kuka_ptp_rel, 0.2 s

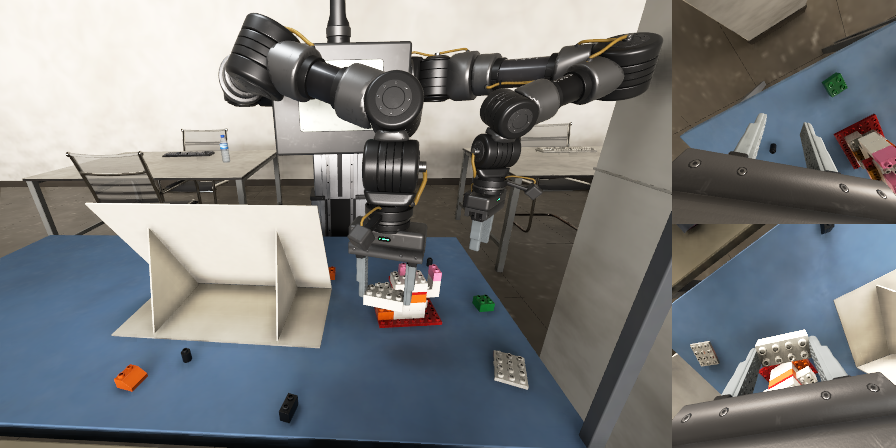R joints 96 -16 -119 57 -67 21 7, 565 55 134, 0 0 -100, -36 -93 0, 62. L joints 94 51 -117 139 -72 -16 41, 341 314 111, 0 0 -100, 71 -70 0, 46. Torso joints 780. Base. Camera 996 -26 436, -92 1 -38, 2 100 -2

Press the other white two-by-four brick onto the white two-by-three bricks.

R: PTP_REL {A1 1.75, A2 -1.06, A3 1.66, A4 4.87, A5 -0.04, A6 -1.16, A7 -1.30}
R: GRIP(52.7)
L: PTP_REL {A1 -0.11, A2 -0.13, A3 -0.02, A4 -0.06, A5 0.02, A6 -0.11, A7 0.07}
